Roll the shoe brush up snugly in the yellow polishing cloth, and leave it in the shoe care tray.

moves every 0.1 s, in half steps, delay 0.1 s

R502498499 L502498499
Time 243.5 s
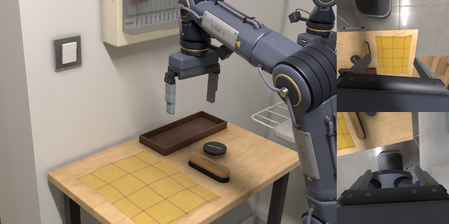C525 R602607535500600500579500561110e677564517 L520609488500600500421500439110e565566425

B502503501
B507512504
B513524508
R495500496 L495502496 B520535511
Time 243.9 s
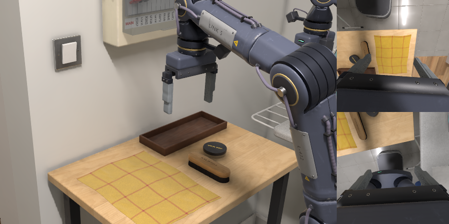C525 R598607535500600500579500562110e674564517 L517609487500600500421500438110e562566425

B525543514
B528550516
B530554518
B531555518
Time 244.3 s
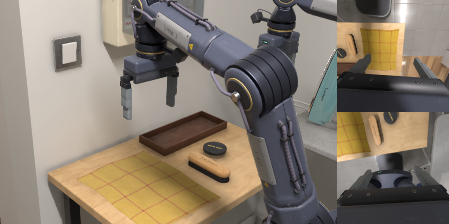C525 R572608529500600500576500565110e651564515 L493609478500600500424500435110e543566419

B529552517
B526547515
B523541514
B517529510
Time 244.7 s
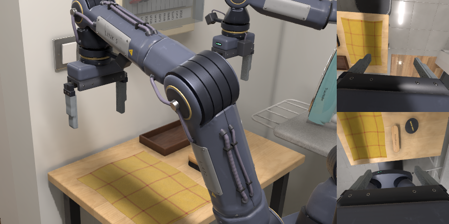C525 R543607521500600500572500569110e622564511 L467610466500600500428500431110e520566409

B511519506
hold
hold
hold
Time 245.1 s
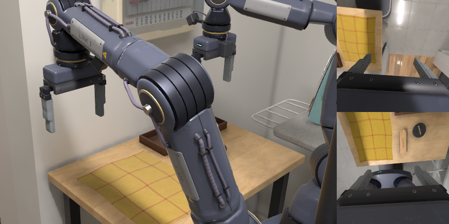C525 R535607518500600500571500570110e611564509 L459610463500600500429500430110e511566405

hold
hold
hold
hold
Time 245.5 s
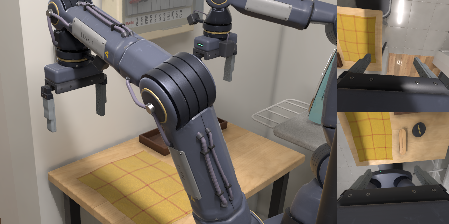C525 R535607519500600500571500570110e611564509 L459609463500600500429500430110e511566405

R503502500500500500496
R505516506
R509532516500500500492
R510544523
R509552526500500500494
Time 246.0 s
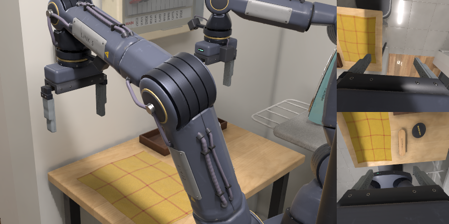C525 R536612521500600500571500570102e612564509 L459609463500600500429500430110e511566405

R509560526
R509564526501500502493
R509568528
R510568533500500500494
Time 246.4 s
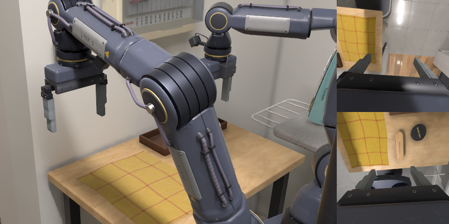C525 R537626527500600500571500570089e614564510 L459609463500600500429500430110e511566405

R509568531
R509570528500500500495
R511564524
R513558523501502502497
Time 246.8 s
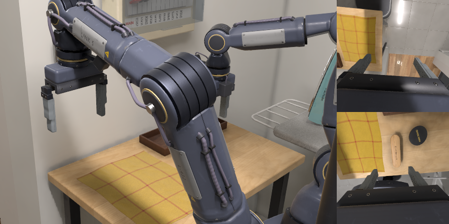C525 R539641533501600500571500570078e612565512 L459609463500600500429500430110e511566405

R510546520
R508538517
R505522506
R503506500
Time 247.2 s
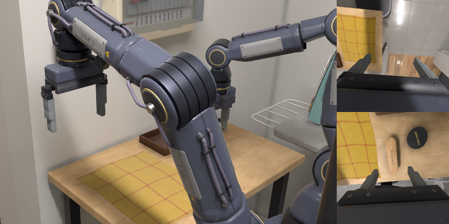C525 R540651537500600500572500570075e611565514 L459609463500600500429500430110e511566405

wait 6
R502498499
hold
hold
R502516499500500500503
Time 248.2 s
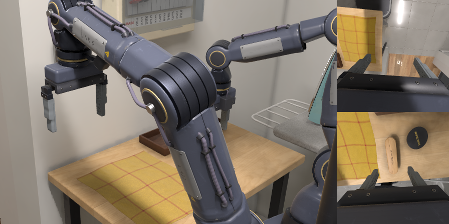C525 R540651537500600500572500570075e611565514 L459609463500600500429500430110e511566405

R500536500500498500497
R498550501
R499556498
R498562497
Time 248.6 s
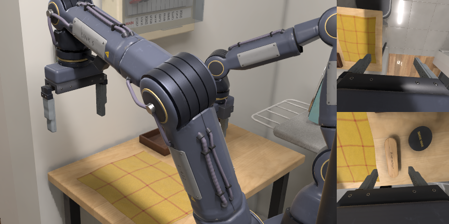C525 R540659538500600500571500570078e608566516 L459609463500600500429500430110e511566405

R496564498
R496564501500500500497
R498560501498500501496
R500550500
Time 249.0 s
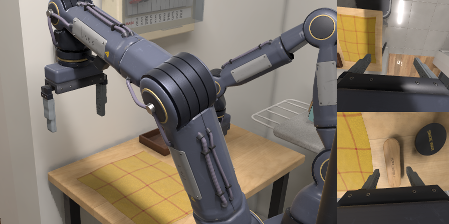C525 R539673538500600500571500570068e601568519 L459609463500600500429500430110e511566405

R500538500
R502520499
R502506499
hold
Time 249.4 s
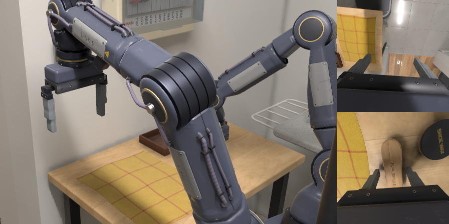C525 R539680538500600499571501570068e596570522 L459609463500600500429500430110e511566405

R502498499501498502496
hold
R502498499500500500500
hold
